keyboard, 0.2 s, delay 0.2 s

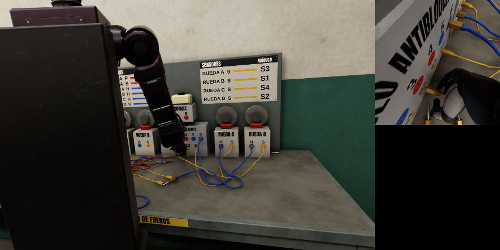R -86 393 1068, -42 73 54, 77 60 -22, 10, tips 10 24 90, 15 55 92, 6 37 56, -8 35 48, -18 33 44. Base. Camera 423, -2 22 97, 100 7 0

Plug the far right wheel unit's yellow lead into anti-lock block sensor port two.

> x3 thumb 1 0 0 middle 0 0 1 ring 0 1 4 little 0 1 2
